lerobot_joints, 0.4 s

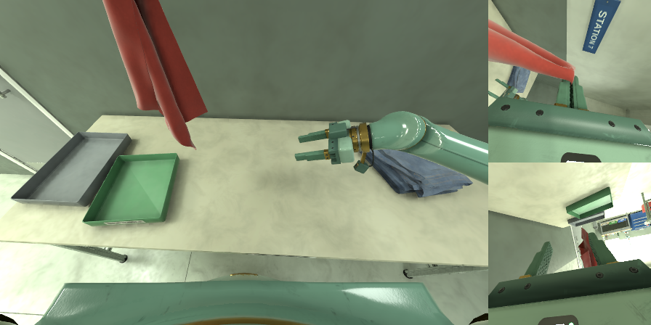R joints 61 69 -67 118 -79 43 127, 441 -165 1103, 28 81 -51, -94 33 1, 64. L joints 144 60 -99 104 126 -44 -70, 493 178 1519, 70 -68 -21, 15 -14 98, 3. Torso joints 409. Base. Head 0 51. Camera 119 0 1440, 62 0 -78, 0 -100 0
{"right_j1.pos": 61.3, "right_j2.pos": 69.2, "right_j3.pos": -66.9, "right_j4.pos": 118.2, "right_j5.pos": -79.1, "right_j6.pos": 43.3, "right_j7.pos": 126.7, "right_grip.pos": 59, "left_j1.pos": 143.5, "left_j2.pos": 60.2, "left_j3.pos": -99.5, "left_j4.pos": 104.4, "left_j5.pos": 126.1, "left_j6.pos": -44.0, "left_j7.pos": -70.1, "left_grip.pos": 2, "t1.pos": 409.3, "forward.pos": 0.0, "left.pos": 0.0, "turn_left.pos": 0.0, "pan.pos": -0.1, "tilt.pos": 51.5}

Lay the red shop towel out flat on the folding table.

{"right_j1.pos": 51.9, "right_j2.pos": 63.9, "right_j3.pos": -59.3, "right_j4.pos": 115.7, "right_j5.pos": -62.0, "right_j6.pos": 36.6, "right_j7.pos": 111.2, "right_grip.pos": 59, "left_j1.pos": 143.5, "left_j2.pos": 60.2, "left_j3.pos": -99.5, "left_j4.pos": 104.5, "left_j5.pos": 126.0, "left_j6.pos": -44.0, "left_j7.pos": -70.1, "left_grip.pos": 0, "t1.pos": 409.4, "forward.pos": 0.0, "left.pos": -0.1, "turn_left.pos": 0.0, "pan.pos": -0.1, "tilt.pos": 51.4}
